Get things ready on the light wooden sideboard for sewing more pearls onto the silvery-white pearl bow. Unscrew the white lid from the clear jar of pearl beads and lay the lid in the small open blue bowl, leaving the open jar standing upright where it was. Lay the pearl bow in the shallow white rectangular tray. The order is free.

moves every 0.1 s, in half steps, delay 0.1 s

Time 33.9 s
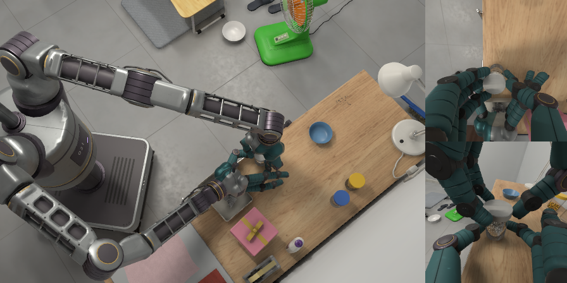C572 R541939376573532560567485427050t500459731i537634729m500537734r463625732e403847268 L543920375500600500563500422058t500539731i537473732m500453736r463474732e436803397

hold
Li500505498m500525494r500492500
hold
Lr500488502
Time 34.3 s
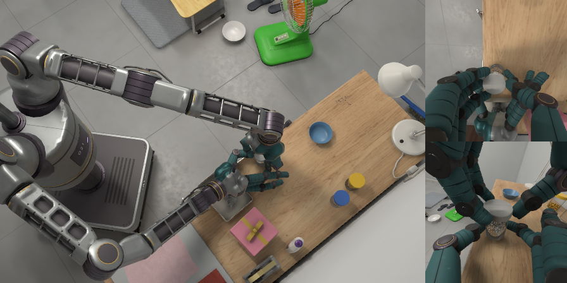C572 R541939376573532560567485427050t500459731i537634729m500537734r463625732e403847268 L543920375500600500563500422058t500539731i537473732m500453736r463472732e436803397

Lr500487503
Lr500488502
Lr500490500
Lr500491500
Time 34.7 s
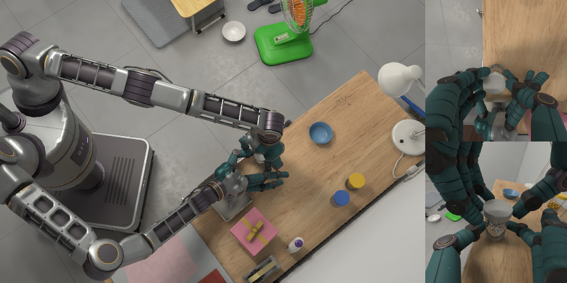C572 R541939376573532560567485427050t500459731i537634729m500537734r463625732e403847268 L543920375500600500563500422058t500539731i537473732m500453736r463455734e436803397

Li500504499r500491500
hold
hold
hold
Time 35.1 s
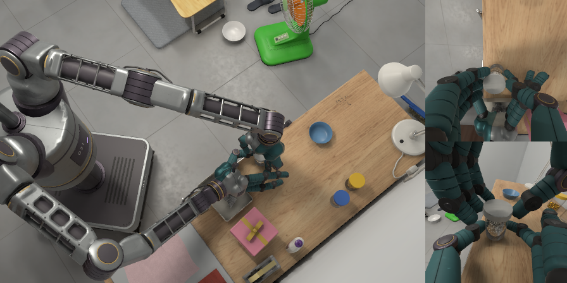C572 R541939376573532560567485427050t500459731i537634729m500537734r463625732e403847268 L543920375500600500563500422058t500539731i537473732m500453736r463448734e436803397

L497478504
L500460504
L515452513501508493500
L533460522505516487500
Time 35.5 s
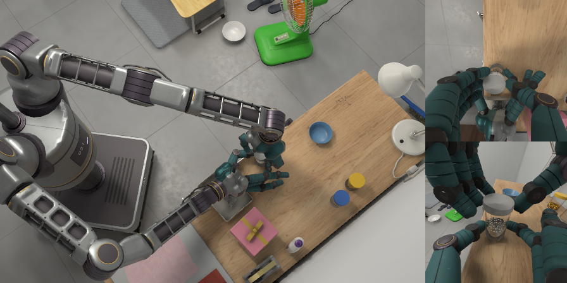C572 R541939376573533560567485427050t500459731i537634729m500538734r463625732e403847268 L544915375501600500562500422058t500539731i537473732m500453736r463447734e436801398

L548472530508520480500e496500497
R500496504 L557482535508522476500e496498493
R511496508 L560490536507524474500
R526496512 L560492537509524473500
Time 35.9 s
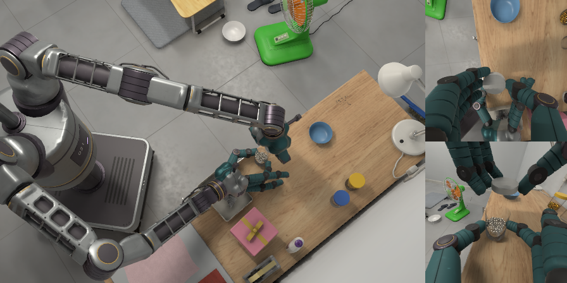C572 R542939376573533560567485427050t500459731i537634729m500538734r463625732e404847269 L557911382518598504546496412058t500539731i537473732m500453736r463447734e434796397

R539496517 L560494537509524473500
R551496518 L560496537509524473500
R559494520 L560498537508524471500
R562496519 L562500536508524471500
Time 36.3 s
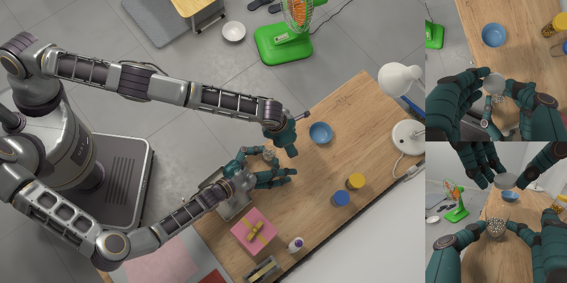C572 R553939380572532561567485427050t500459731i537633729m500537734r463625732e411847279 L571910390536593506529495404058t500539731i537473732m500453736r463447734e434793398

R562494519 L560502537508522471500
R560496518 L560506537509522473500
R550494516 L560510537509524473500
R539496512 L561510539508524471500
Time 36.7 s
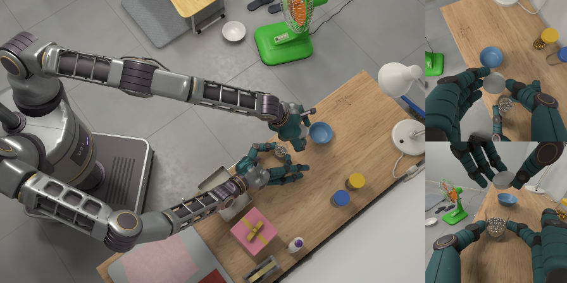C572 R564939383572532561568486428050t500459731i537633729m500537734r463625732e418844290 L584912396551586504513498401058t500539731i537473732m500453736r463447734e435793401

R529500508 L560512540507524472500
R518502505 L560514537507524472500
R510504502 L560518537507524472500
R502506499 L560520536505524473500
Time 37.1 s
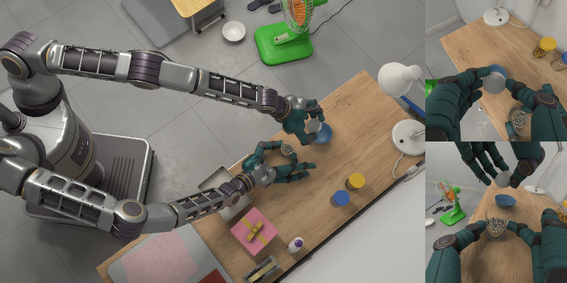C572 R570941385573533560567485427050t500459731i537633729m500537734r463625732e422845299 L600916404567574498492504400058t500539731i537473732m500453736r463447734e440801414

L552522533504520476500
L540524527504516480500
R496498500500500500500 L520526515500510487500
L505528506
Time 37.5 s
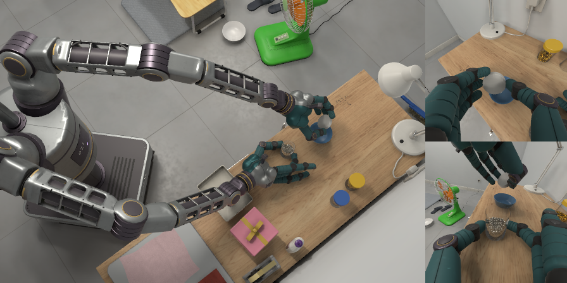C572 R570941385573533560566485427050t500459731i537633729m500538734r463625732e421846299 L609920409575566493482510402058t500539731i537473732m500453736r463447734e444809424

L496516502
L496504500
hold
hold
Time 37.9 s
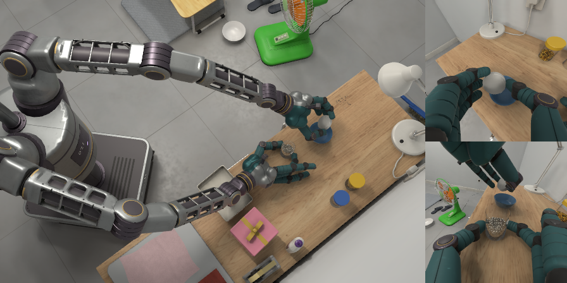C572 R570941385573533560567485427050t500459731i537633729m500538734r463625732e422846300 L609924410576564492482509402058t500539731i537473732m500453736r463447734e445813427

R496498502 L498496501
hold
L493502495
L484512481
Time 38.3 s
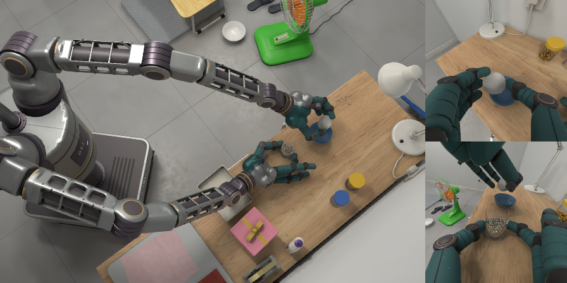C572 R570941385573533560567485427050t500459731i537633729m500538734r463625732e422846300 L609924410576565491481509402058t500539731i537473732m500453736r463447734e445814427

L482522477502500499500
R496498500 L488528484
L491528491
L495522498
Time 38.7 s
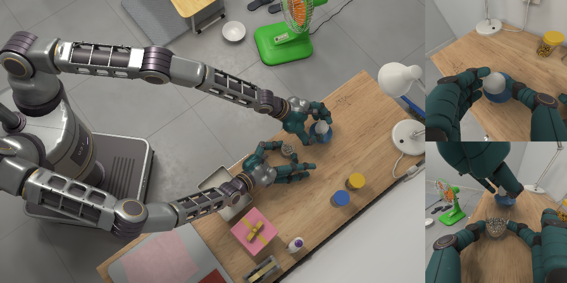C572 R570941385573533560567485427050t500459731i537633729m500538734r463625732e422846300 L607931406576565492481510402058t500539731i537473732m500453736r463447734e444817424

L497514499
L496512502
L496508502
hold
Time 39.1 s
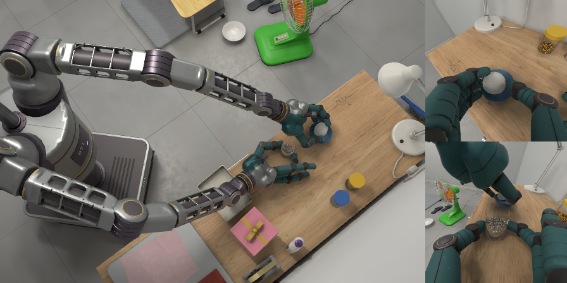C572 R570941385573533560567485427050t500459731i537633729m500538734r463625732e422846300 L607934406576564492481510402058t500539731i537473732m500453736r463447734e445820424

hold
hold
Lt500505500i500494499m500488501r500491499
Lt500507500m500487501
Lt500509500i500494498m500486501r500491499
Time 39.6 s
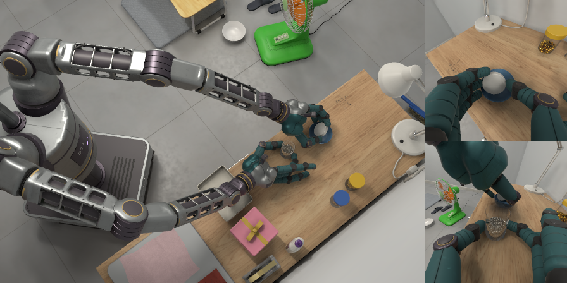C572 R570941385573533560567485427050t500459731i537633729m500538734r463625732e422846300 L607934406576564492481510402059t500539731i537472732m500452736r463445734e445820424

Lt500506500i500492499m500489499r500490499
Lt500499500i500490501m500496499r500490499
Li500488502m500500499r500492500
Li500488502
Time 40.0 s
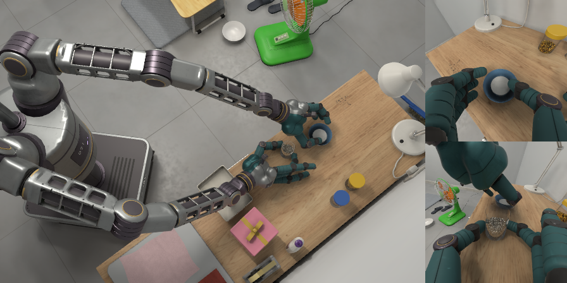C572 R570941385573533560567485427050t500459731i537633729m500538734r463625732e422846300 L607934406576564492481510402081t500547731i537463731m500437736r463432733e445820424

Li500492502r500498501
Lt500500501m500500499r500499501
hold
Li500500501
Li500500501
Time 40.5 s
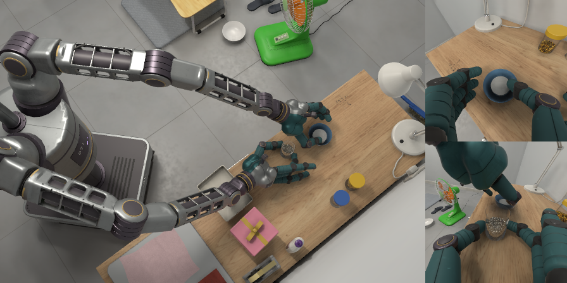C572 R570941385573533560567485427050t500459731i537633729m500538734r463625732e422846300 L607934406576564492481510402078t500544732i537451734m500438735r463428734e445820424

Rt500517495i500507496m500473491 L496492500
Rt500506499i500502499m500491498 L494478501
Rt500499500i500499500m500501500 L492460502
Rt500499500i500497501m500501500 L485440505
R495496498t500498500i500499501m500501500 L475434508
